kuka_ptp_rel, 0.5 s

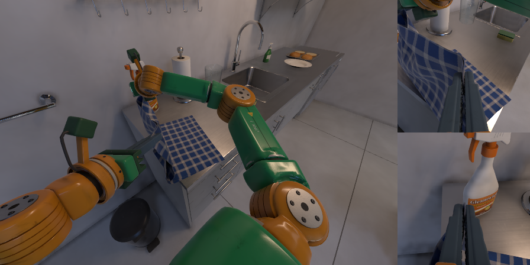R joints 102 38 -88 79 50 -62 -120, 613 -205 1118, 86 -10 -50, -14 -99 -5, 3. L joints 110 25 -94 128 42 -44 -89, 359 -127 1120, 48 -79 -38, -77 -59 24, 3. Torso joints 798. Head -42 45. Camera 115 -56 1369, 52 -47 -71, -67 -74 0

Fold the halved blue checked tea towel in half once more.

R: GRIP(3.6)
L: PTP_REL {A1 0.21, A2 0.42, A3 -0.08, A4 -0.03, A5 0.39, A6 0.40, A7 -0.35}
L: GRIP(3.3)
